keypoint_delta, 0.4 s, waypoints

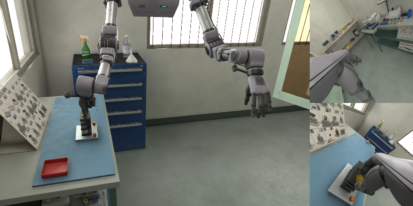R -333 563 1088, 0 100 0, -26 0 97, 20, tips 15 29 124, 22 64 125, 5 63 124, -12 43 55, -28 40 51. L 421 434 937, 0 100 0, 0 0 100, 96, tips 15 12 123, 26 -105 124, 5 -106 125, -16 -106 122, -40 -102 103. Base. Camera 703, 1 41 91, 100 -3 0

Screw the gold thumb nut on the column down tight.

R498499500520500506481500495t500499500i500501500m500501500r500500500l500500500 L500500500 B500500500
